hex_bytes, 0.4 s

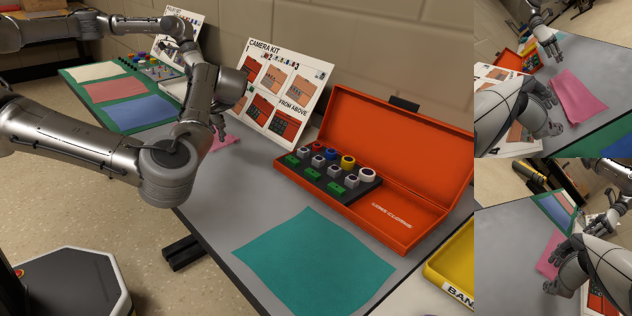R -67 509 889, 13 99 11, -61 0 79, 39, tips 14 23 134, 25 78 135, 7 78 135, -11 43 71. L -152 477 1150, 0 100 0, -61 0 79, 39, tips 14 -23 135, 25 -78 136, 7 -79 136, -11 -43 72. Base. Camera 585, 0 56 83, 100 0 0

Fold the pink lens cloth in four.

7ECAC186E8058318029F68008008008008008008008008008008008008055A990E8008008009EE800800800800800800800800800800800800800800800
